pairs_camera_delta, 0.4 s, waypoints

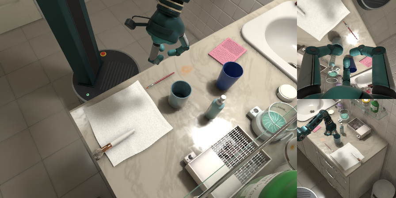R 49 -135 608, 4 43 90, 57 -75 33, 20, tips 0 -20 136, 15 9 135, -15 9 135. Camera 670, 2 -47 -88

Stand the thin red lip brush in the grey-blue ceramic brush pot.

position x=-29 y=-5 z=+0 rotation rx=-3.0 ry=-7.7 rz=-7.2 grip=+4 thumb thumb_x=+0 thumb_y=+0 thumb_z=+1 index index_x=+2 index_y=+1 index_z=+2 middle middle_x=-2 middle_y=+1 middle_z=+2
